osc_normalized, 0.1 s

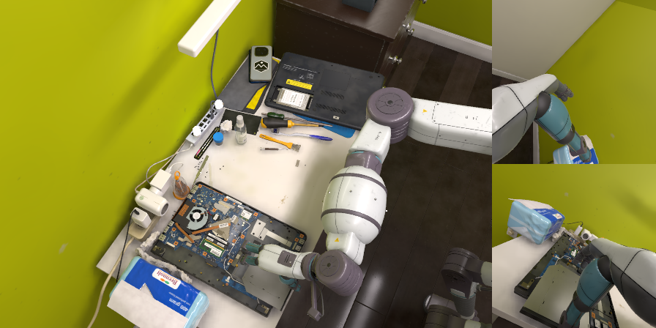R 688 304 798, 26 0 -97, 97 1 26, 119, tips 20 -37 140, 31 119 155, 5 119 153. L 630 605 1034, 95 -22 -22, -20 -97 12, 119, tips 21 13 152, 30 -130 154, 6 -130 154. Camera 554 599 1948, 25 -42 -87, -88 -48 -2

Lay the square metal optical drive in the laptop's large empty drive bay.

[0.024, 0.000, 0.000, 0.000, 0.000, 0.000, -1.00, 0.000, 0.000, 0.000, 0.000, 0.000, 0.000, 0.000, 0.000, 0.000, 0.000, 0.000, 0.000, 0.000, 0.000, 0.000, -1.00, 0.000, 0.000, 0.000, 0.000, 0.000, 0.000, 0.000, 0.000, 0.000]
